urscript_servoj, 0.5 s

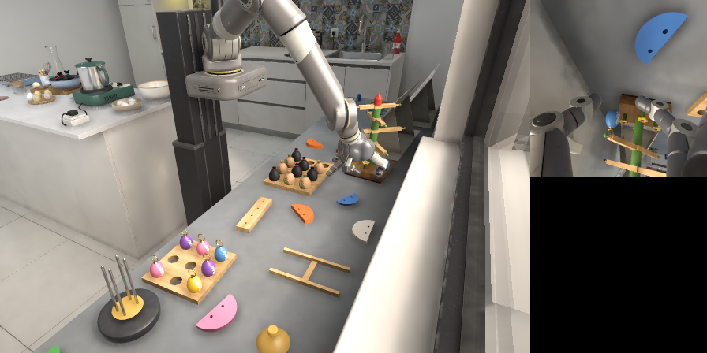R joints 39 60 28 103 18 25 133, 628 -11 913, 23 49 -84, -97 15 -18, 49, tips 0 -38 176, 30 125 157, 0 35 178, -30 125 157. Torso joints 922. Base. Camera 840 -1044 1451, -45 76 -48, 87 49 -3
servoj([0.6792, 1.0500, 0.4890, 1.7897, 0.3068, 0.4379, 2.3169])
rq_move(172)
set_thumb([0.000, -0.038, 0.176])
set_index([0.030, 0.125, 0.157])
set_middle([0.000, 0.035, 0.178])
set_ring([-0.030, 0.125, 0.157])
set_torso([0.922])
set_base([0.000, 0.000, 0.0000])

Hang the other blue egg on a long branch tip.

servoj([0.8658, 0.9526, 0.5228, 1.7849, 0.0708, 0.6222, 2.0160])
set_thumb([0.000, -0.037, 0.176])
set_ring([-0.030, 0.125, 0.158])
set_base([0.000, 0.000, -0.0001])
